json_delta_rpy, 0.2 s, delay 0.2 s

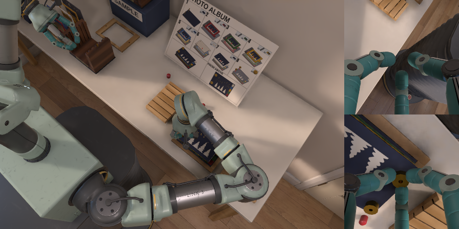R 399 -178 856, -1 -1 -100, -19 98 0, 15, tips 0 -17 145, 12 8 145, -13 8 144. L 329 278 1080, 17 -73 -67, -38 -67 63, 19, tips 0 18 147, 15 -9 147, -15 -9 147. Base. Camera 84 -362 1802, 33 26 -91, 65 -76 2

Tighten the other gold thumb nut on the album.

{"right": {"position": {"x": -0.4, "y": 0.2, "z": 5.8}, "grip": 0.15, "thumb": {"thumb_x": 0.0, "thumb_y": -4.2, "thumb_z": -0.1}, "index": {"index_x": 2.9, "index_y": 1.5, "index_z": 0.1}, "middle": {"middle_x": -3.2, "middle_y": 1.6, "middle_z": 0.0}}, "left": {"position": {"x": 0.1, "y": -0.3, "z": 0.0}}}
